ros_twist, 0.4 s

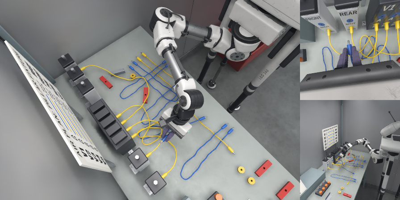R 744 83 1045, 50 5 -87, 10 -100 0, 13. Base. Camera 885 192 1846, -23 -32 -92, -76 64 -3

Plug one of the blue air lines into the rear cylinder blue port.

twist: {linear: {x: 0.090, y: -0.007, z: -0.085}, angular: {x: 0.00, y: 0.00, z: -0.24}}
gripper: {position: 0.000}
cmd_vel: {linear: {x: 0.000, y: 0.000}, angular: {z: 0.000}}
